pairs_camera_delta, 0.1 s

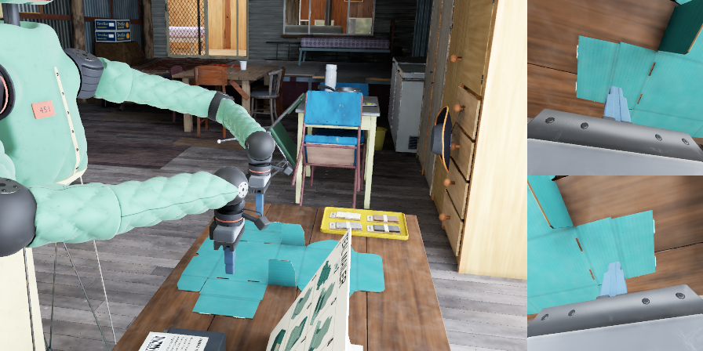R -79 222 1184, 0 95 31, -18 31 -93, 0. L -12 109 1537, -1 96 29, -18 29 -94, 0. Base. Camera 646, 1 -95 -30

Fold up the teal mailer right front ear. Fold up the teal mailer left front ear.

R: position x=-56 y=+8 z=+2 rotation rx=-0.4 ry=-0.2 rz=+0.7 | L: position x=-52 y=+3 z=+23 rotation rx=+0.7 ry=-0.1 rz=+0.5 | base forward=+0 left=+0 turn_left=+0.0
